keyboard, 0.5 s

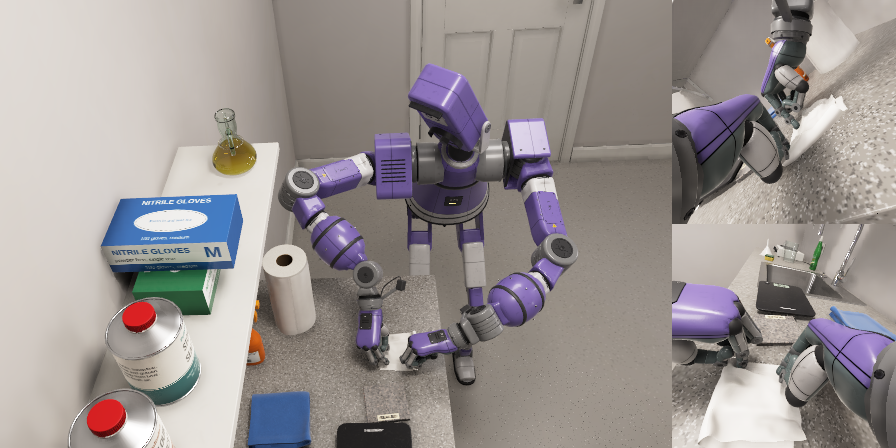R 25 1329 912, 31 92 -22, -40 -8 -91, 0, tips 21 44 80, 17 48 124, 6 44 74, -10 41 67. L 82 1328 892, -45 87 -18, 88 47 7, 0, tips 21 -44 80, 19 -40 121, 6 -44 74, -10 -40 66. Camera 1342, -5 68 73, 100 7 0

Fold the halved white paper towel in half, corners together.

R> index 0 -1 0 L> d18 f1 s3
